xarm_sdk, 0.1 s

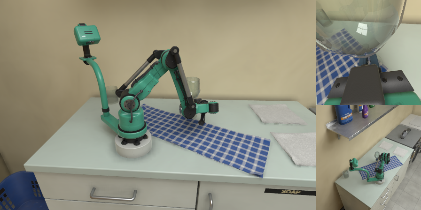R 310 -18 84, 30 87 -39, 95 -32 0, 7. Camera -315 -536 484, 57 69 -44, 77 -64 -2
arm.set_servo_cartesian([310.3, -17.8, 84.3, -179.7, -67.2, 70.8])
arm.set_gripper_position(76)

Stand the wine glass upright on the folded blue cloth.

arm.set_servo_cartesian([306.4, -58.1, 83.4, -180.2, -66.7, 63.7])
arm.set_gripper_position(0)
